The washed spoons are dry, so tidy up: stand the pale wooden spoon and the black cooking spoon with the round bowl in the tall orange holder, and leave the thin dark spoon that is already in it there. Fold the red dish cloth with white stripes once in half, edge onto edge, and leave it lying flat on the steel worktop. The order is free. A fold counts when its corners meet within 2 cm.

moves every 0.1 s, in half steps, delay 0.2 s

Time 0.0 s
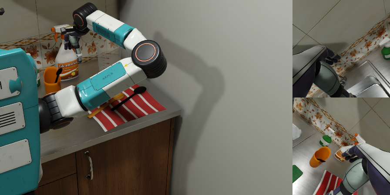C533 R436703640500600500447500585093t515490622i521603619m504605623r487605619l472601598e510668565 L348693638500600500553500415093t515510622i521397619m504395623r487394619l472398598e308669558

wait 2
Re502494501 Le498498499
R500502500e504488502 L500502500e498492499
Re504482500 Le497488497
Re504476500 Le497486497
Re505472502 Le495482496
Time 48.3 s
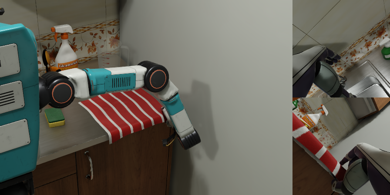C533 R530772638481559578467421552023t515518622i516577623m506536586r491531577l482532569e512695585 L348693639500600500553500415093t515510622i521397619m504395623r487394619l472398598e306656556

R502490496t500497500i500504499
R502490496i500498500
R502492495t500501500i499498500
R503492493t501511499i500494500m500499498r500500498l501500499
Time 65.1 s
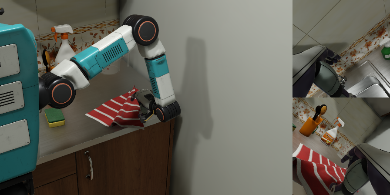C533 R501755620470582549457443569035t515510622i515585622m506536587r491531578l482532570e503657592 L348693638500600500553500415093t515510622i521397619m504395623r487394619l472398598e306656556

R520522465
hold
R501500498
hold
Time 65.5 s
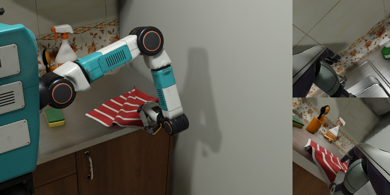C533 R506760612469582549457442569035t515510622i515585622m506536587r491531578l482532570e506664591 L348693638500600500553500415093t515510622i521397619m504395623r487394619l472398598e306656556

hold
hold
R495520502
R490542502
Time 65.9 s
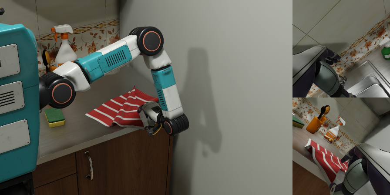C533 R506760612470582549457443569035t515510622i515585622m506536587r491531578l482532570e506664591 L348693639500600500553500415093t515510622i521397619m504395623r487394619l472398598e306656556

R490548502
R489542504
R486528511
R485514519
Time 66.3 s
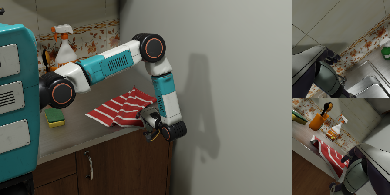C533 R504769613469582549457442569035t515510622i515585622m506536587r491531578l482532570e508671590 L348693639500600500553500415093t515510622i521397619m504395623r487394619l472398598e306656556

R484504526
R484500526
R481498527
R482498525
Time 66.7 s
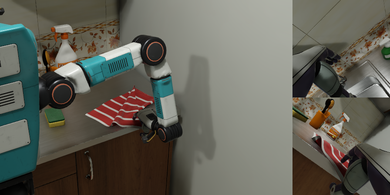C533 R501771618470582549457443569035t515510622i515585622m506536587r491531578l482532570e508671590 L348693638500600500553500415093t515510622i521397619m504395623r487394619l472398598e306656556

R491498516
hold
R500500500
hold
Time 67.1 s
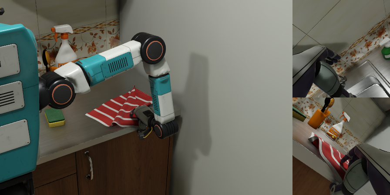C533 R498771621470582549457443570035t515510622i515585622m506536587r491531578l482532570e508670590 L348693639500600500553500415093t515510622i521397619m504395623r487394619l472398598e306656556

hold
hold
hold
R501500498
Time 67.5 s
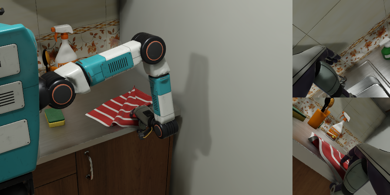C533 R498771621470582549457443570035t515510622i515585622m506536587r491531578l482532570e508670590 L348693638500600500553500415093t515510622i521397619m504395623r487394619l472398598e306656556

hold
hold
hold
R504496500t500502500i500497501
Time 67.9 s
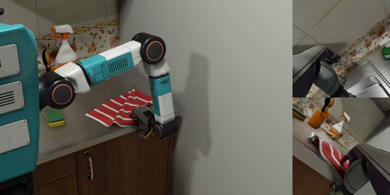C533 R498771621470582549457443569035t515510622i515585622m506536587r491531578l482532570e508670590 L348693638500600500553500415093t515510622i521397619m504395623r487394619l472398598e306656556

R509492500i500491501
R508488497t501514499i501479499m500499497r500499497l501500498
R504486495t500501500i500496500m499500500r499500500l500500501
R504486495502500501500t500501500i500502500m500500501r500500501
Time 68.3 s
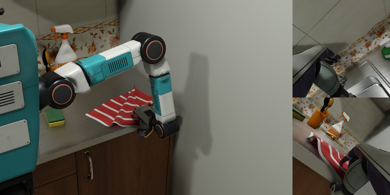C533 R500770621470582549457443570021t516517622i516570623m506536585r492531577l482532569e508669590 L348693639500600500553500415093t515510622i521397619m504395623r487394619l472398598e306656556

R505486494504500502500t499499500i499505500
R505488494504500502500t499505500i499499500
R502488495505500502500t500504500i500496500r500500499
R502486495506500505500t500504500i500496500
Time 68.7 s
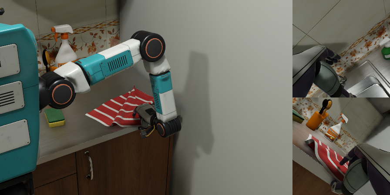C533 R501767620469580551457441568022t515518622i515574623m506536587r491531579l481532571e508668590 L348693638500600500553500415093t515510622i521397619m504395623r487394619l472398598e306656556

R502486495506500505500t500504500i500495500
R502488495507500503500t500504500
R502490495509500504500t500505500i500496500
R502492496508500506500t500504500i500496500
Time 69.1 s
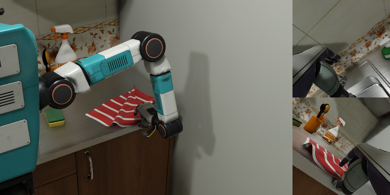C533 R501764619467577554459436565016t515522622i515569623m506536587r491531578l481532571e508669590 L348693638500600500553500415093t515510622i521397619m504395623r487394619l472398598e306656556

R501494498508500506500t500504500i500496499
R500496500508500506500t500504500i500496499
R500496500506500505500t500504500i500498500
R500498500504500502500t500504500i500501500
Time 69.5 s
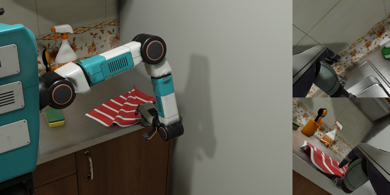C533 R501763619463572559462431561008t515527622i516564622m506536587r491531578l481532571e509671589 L348693638500600500553500415093t515510622i521397619m504395623r487394619l472398598e306656556

Rt500504500
Rt500503499i500499500l501500500
Rt501512496i502489497m500499497r500499497l501500498
Rt500502500i500498500m499500500r500500499l501500500
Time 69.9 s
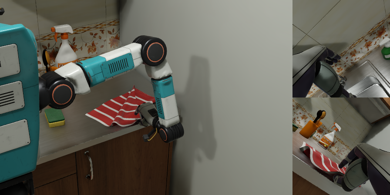C533 R501763619463571560462429560004t515531622i515565623m506536587r491531578l482532571e509672589 L348693638500600500553500415093t515510622i521397619m504395623r487394619l472398598e306656556

Rt500501501i500499500
Rt499499502i500500501m500501501r500501501
Rt500502501
Rt501509497i502491498m501500499r500500499l501500500
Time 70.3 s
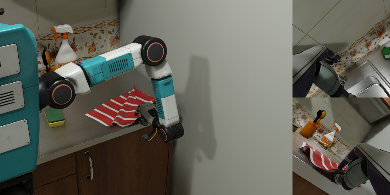C533 R501763619463571560462429560000t515535622i516559622m506536587r492531578l482532570e509672589 L348693639500600500553500415093t515510622i521397619m504395623r487394619l472398598e306656556

Rt502520492i503481493m500498496r500499496l501499497
Rt500501501i500499500m500500501r500499500l500501501
Rt500501500i501495499m500500501l500501501
Rt502515493i504481492m500499498r500500498l501500499
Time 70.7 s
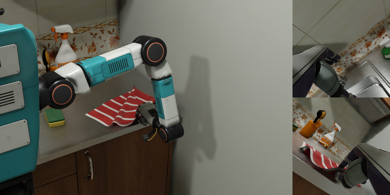C533 R501763619463571560462429560000t516540621i517555621m506536585r492531576l482531569e509672589 L348693638500600500553500415093t515510622i521397619m504395623r487394619l472398598e306656556

Rt504528484i506469484m500498496r500499496l501499496
Rt505533480i508466479m500498496r500499496l502499496
Rm500498496r500499496l502499496
Rt505534480i507467479m500498496r500499496l502500496
